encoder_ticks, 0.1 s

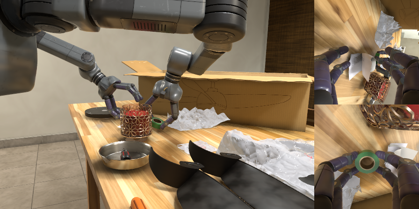R joints 78 76 -95 100 -77 64 101, 556 -272 40, 5 34 -94, -15 93 33, 40, tips 22 -28 175, 22 31 175, -22 30 176, -22 -28 176. L joints 100 33 -119 105 127 -19 138, 615 -119 75, 9 -77 -63, 7 -63 78, 90, tips 22 55 176, 22 -55 176, -22 -54 176, -22 54 176. Torso joints 541. Camera -379 -660 296, 91 38 -18, 39 -92 0
2934,2914,972,3189,1169,2778,3191,40,22,-28,175,22,31,175,-22,30,176,-22,-28,176,3190,2420,698,3245,3497,1836,3619,90,22,55,176,22,-55,176,-22,-54,176,-22,54,176,541

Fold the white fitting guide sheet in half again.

2930,2914,971,3189,1170,2770,3189,26,21,-14,170,24,8,169,-20,10,170,-20,-8,169,3180,2382,702,3218,3501,1850,3628,90,22,55,176,22,-55,176,-22,-55,176,-22,55,176,541
